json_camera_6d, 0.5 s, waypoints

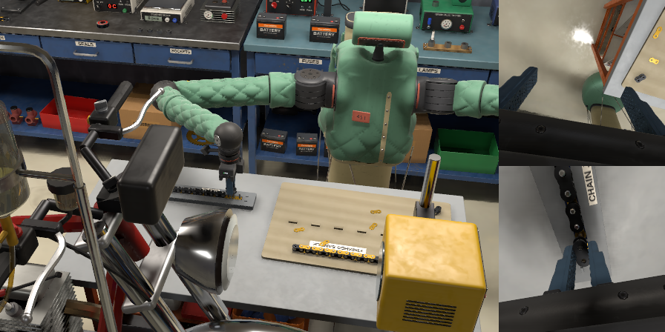R -60 73 2032, 2 80 61, 19 -60 78, 17. L 819 -11 1757, 1 80 61, -99 -7 11, 110. Base. Camera 1342, -1 -80 -60
{"right": {"position": [-0.060, 0.073, 2.032], "rotation": [-0.981, -0.102, 0.163, 0.192, -0.597, 0.779], "gripper": 0.017}, "left": {"position": [0.819, -0.011, 1.757], "rotation": [-0.124, 0.602, -0.789, -0.992, -0.067, 0.106], "gripper": 0.110}, "base": [0.000, 0.000, 0.000]}

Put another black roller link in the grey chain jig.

{"right": {"position": [-0.060, 0.076, 2.034], "rotation": [-0.981, -0.102, 0.164, 0.192, -0.597, 0.779], "gripper": 0.000}, "left": {"position": [0.819, -0.010, 1.757], "rotation": [-0.124, 0.602, -0.789, -0.992, -0.067, 0.106], "gripper": 0.110}, "base": [0.000, 0.000, 0.000]}
